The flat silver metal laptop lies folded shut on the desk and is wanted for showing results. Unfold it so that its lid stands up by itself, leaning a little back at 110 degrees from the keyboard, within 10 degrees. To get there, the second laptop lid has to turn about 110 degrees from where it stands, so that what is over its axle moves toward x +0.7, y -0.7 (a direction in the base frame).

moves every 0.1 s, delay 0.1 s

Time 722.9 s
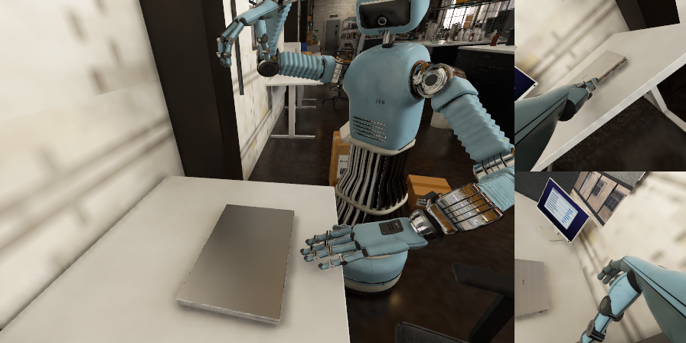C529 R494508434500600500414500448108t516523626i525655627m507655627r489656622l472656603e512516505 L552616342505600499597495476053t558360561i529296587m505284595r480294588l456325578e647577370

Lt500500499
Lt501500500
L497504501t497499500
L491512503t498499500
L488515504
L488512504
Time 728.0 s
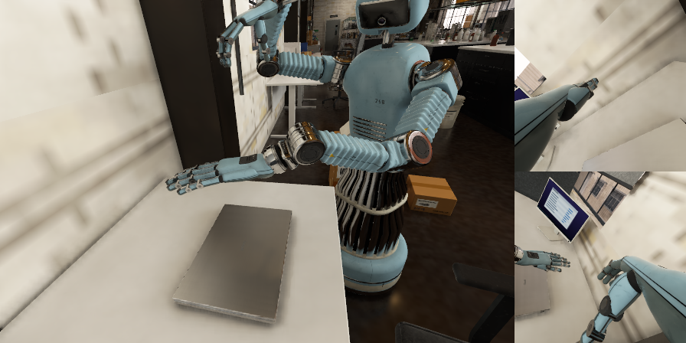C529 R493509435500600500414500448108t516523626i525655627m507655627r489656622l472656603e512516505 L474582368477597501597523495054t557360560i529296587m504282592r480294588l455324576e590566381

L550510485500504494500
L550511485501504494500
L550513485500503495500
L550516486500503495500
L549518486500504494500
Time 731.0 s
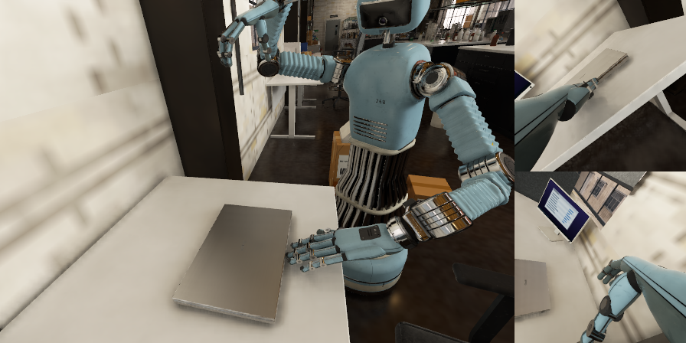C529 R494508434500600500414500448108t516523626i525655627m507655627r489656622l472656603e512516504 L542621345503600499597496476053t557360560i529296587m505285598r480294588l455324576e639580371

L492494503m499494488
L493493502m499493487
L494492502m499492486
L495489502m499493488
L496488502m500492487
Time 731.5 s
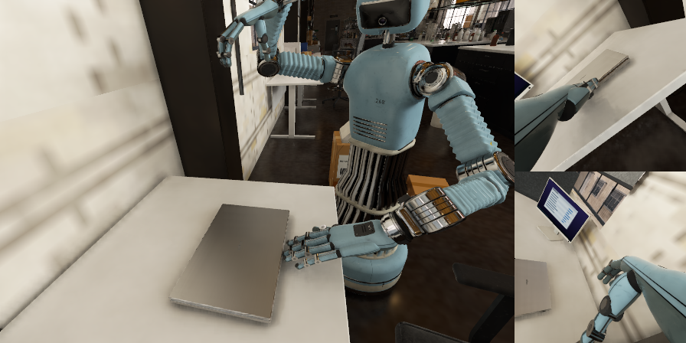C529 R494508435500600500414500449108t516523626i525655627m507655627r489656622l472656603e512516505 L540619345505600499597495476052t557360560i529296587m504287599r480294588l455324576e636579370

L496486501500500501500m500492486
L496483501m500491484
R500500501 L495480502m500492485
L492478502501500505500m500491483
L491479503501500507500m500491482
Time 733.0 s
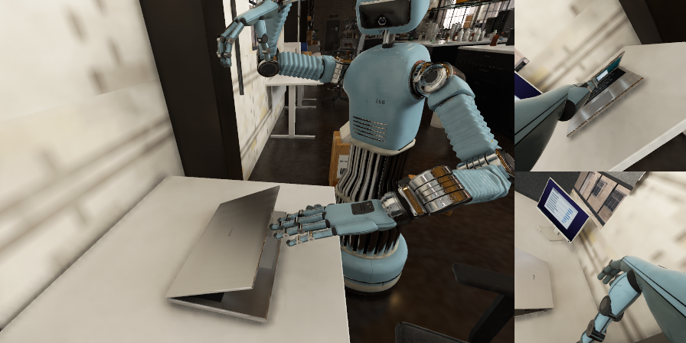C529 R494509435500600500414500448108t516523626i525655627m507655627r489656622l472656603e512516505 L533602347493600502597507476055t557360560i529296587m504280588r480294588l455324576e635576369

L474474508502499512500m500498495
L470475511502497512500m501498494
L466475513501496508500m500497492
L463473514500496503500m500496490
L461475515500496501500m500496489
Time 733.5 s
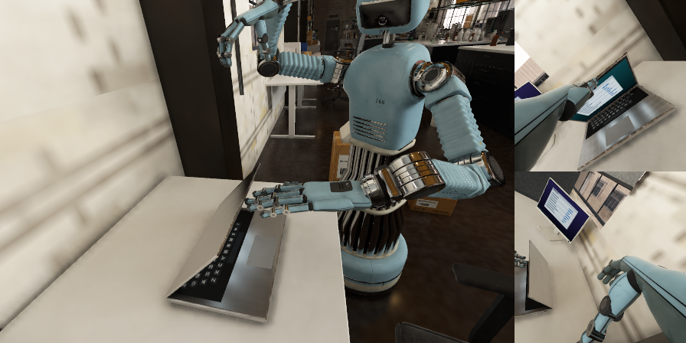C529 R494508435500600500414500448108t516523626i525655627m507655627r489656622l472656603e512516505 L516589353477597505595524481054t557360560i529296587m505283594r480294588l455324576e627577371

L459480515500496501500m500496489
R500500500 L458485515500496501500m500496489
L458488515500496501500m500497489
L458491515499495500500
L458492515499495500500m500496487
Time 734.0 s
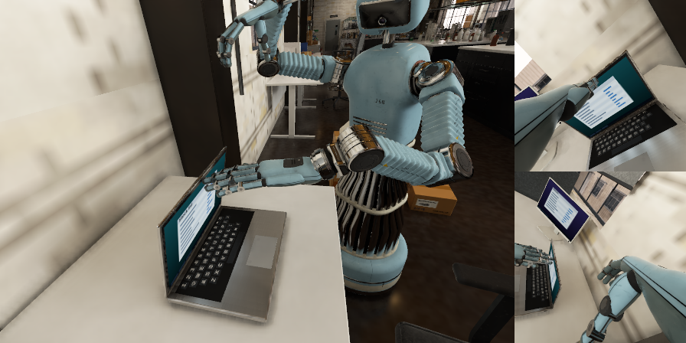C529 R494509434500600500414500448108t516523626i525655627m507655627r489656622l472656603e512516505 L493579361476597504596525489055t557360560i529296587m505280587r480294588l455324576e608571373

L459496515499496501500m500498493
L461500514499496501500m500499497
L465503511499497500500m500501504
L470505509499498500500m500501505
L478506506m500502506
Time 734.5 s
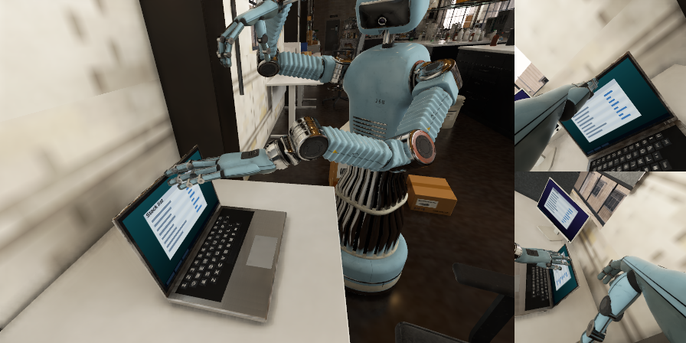C529 R494509435500600500414500448108t516523626i525655627m507655627r489656622l472656603e512516505 L472578369476597502597524496056t557360560i529296587m504279582r480294588l455324576e589564381

L485506504m501502505
L492505502m501502505
Lm501502505
Lm501504507
Lm501503506
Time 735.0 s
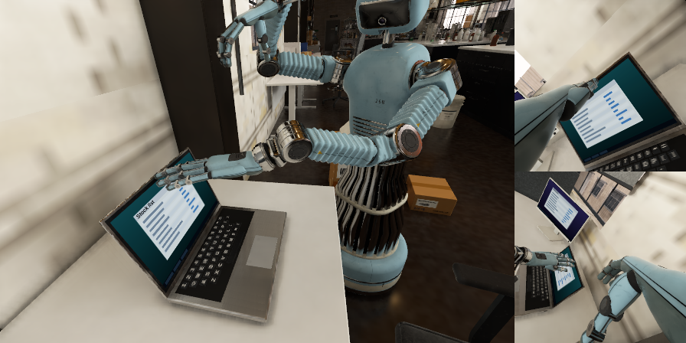C529 R494509435500600500414500448108t516523626i525655627m507655627r489656622l472656603e512516505 L466580370475597501597525496056t557360560i529296587m504279585r480294588l455324576e583562385

L503501499m501503507
L511498497m501504508
L521494495m500503505
L531488493
L539486491m499499498
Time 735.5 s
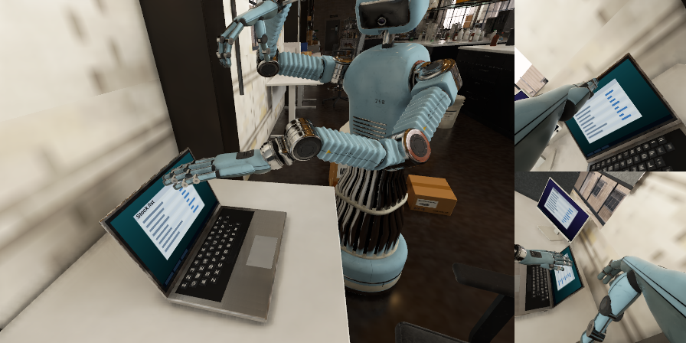C529 R493509435500600500414500448108t516523626i525655627m507655627r489656622l472656603e512516505 L472578369475597500597525496054t557360560i529296587m505283593r480294588l455324576e587564383

L541484490
L540484491
L534487493
L526491495
L514495497
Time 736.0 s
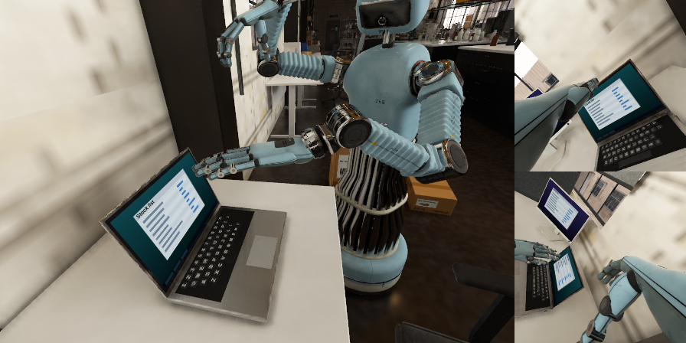C529 R494508434500600500414500448108t516523626i525655627m507655627r489656622l472656603e512516505 L492571364475597500597525497054t557360560i529296587m504283591r480294588l455324576e604569373

hold
L501499500
hold
hold
L500499500
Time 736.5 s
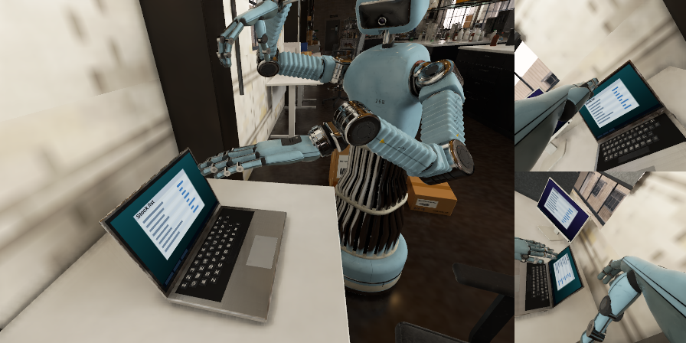C529 R494509435500600500414500448108t516523626i525655627m507655627r489656622l472656603e512516505 L495570363475597501597525496054t557360560i529296587m504283591r480294588l455324576e607569372

hold
hold
hold
hold
hold
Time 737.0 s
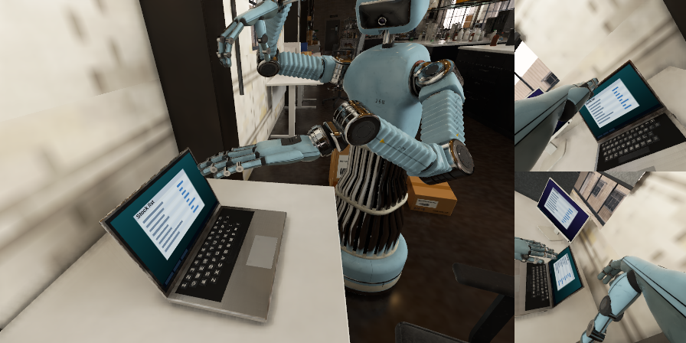C529 R494509435500600500414500448108t516523626i525655627m507655627r489656622l472656603e512516505 L494570363476597501597524496054t557360560i529296587m504283591r480294588l455324576e607569372

hold
hold
hold
hold
hold
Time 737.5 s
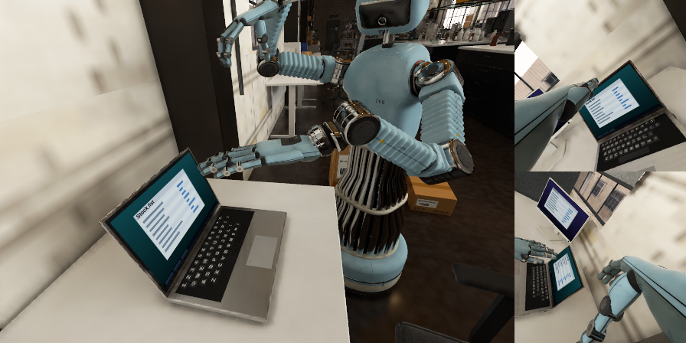C529 R494509435500600500414500448108t516523626i525655627m507655627r489656622l472656603e512516505 L494570363476597501597524496054t557360560i529296587m504283591r480294588l455324576e607569372

done
